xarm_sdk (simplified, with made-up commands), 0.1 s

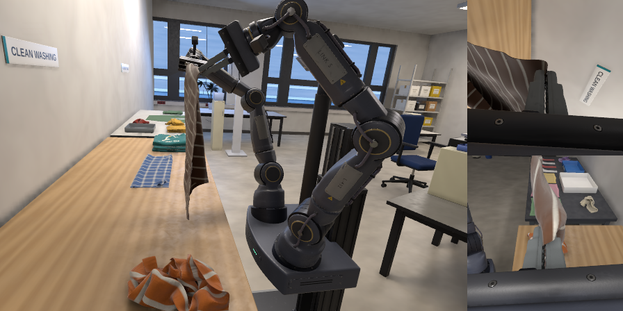R 408 -147 1334, 5 96 -28, 99 -2 12, 2. L 395 178 1337, 78 -34 -53, 56 0 83, 2. Base. Camera 455 839 1318, -21 -94 -28, -98 19 7
right.set_servo_cartesian([408.0, -147.3, 1334.1, 156.7, -72.0, 111.3])
right.set_gripper_position(15)
left.set_servo_cartesian([395.1, 178.4, 1337.5, 122.4, 11.1, 73.4])
left.set_gripper_position(14)
base.move(0.0, 0.0, 0.0)

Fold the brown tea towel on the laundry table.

right.set_servo_cartesian([395.7, -145.1, 1334.0, 187.8, -75.4, 81.8])
right.set_gripper_position(0)
left.set_servo_cartesian([383.0, 182.8, 1337.0, 123.3, 11.0, 73.6])
left.set_gripper_position(0)
base.move(0.1, 0.3, 0.0)
